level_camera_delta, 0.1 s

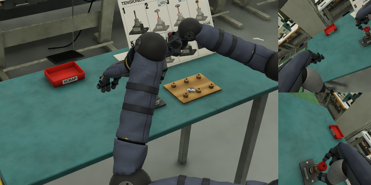R 65 740 1128, 0 100 0, -96 0 28, 17, tips 15 24 125, 15 69 126, 6 43 74, -10 40 66, -22 39 59. L -21 623 865, 0 100 0, 67 0 -74, 96, tips 15 12 123, 21 -106 124, 4 -106 125, -13 -107 122, -28 -104 102. Base. Camera 852, 1 58 82, 100 -3 0

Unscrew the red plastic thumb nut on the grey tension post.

R499499500500531500500t500500500i500500499m500500500r500500500l500501500 L500500500
